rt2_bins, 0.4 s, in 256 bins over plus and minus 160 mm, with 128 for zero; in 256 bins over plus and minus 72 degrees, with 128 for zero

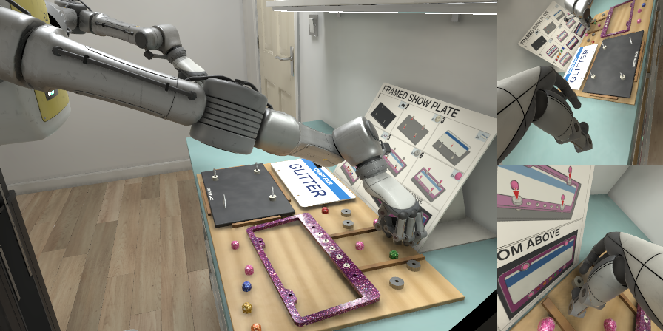R 785 -246 17, 0 -1 -100, 34 -94 1, 14, tips 16 29 122, 18 73 123, 7 47 80, -11 44 71. L 430 387 211, 0 0 -100, -71 70 0, 14, tips 16 -29 122, 18 -72 123, 7 -47 80, -11 -43 72. Base. Camera 364 -862 500, 17 91 -39, 98 -21 -7

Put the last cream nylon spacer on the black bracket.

0 128 128 124 128 128 128 220 128 128 128 128 128 128 128 128 128 128 128 128 128 128 128 128 128 128 219 128 128 128 128 128 128 128 128 128 128 128 128 128 128 128
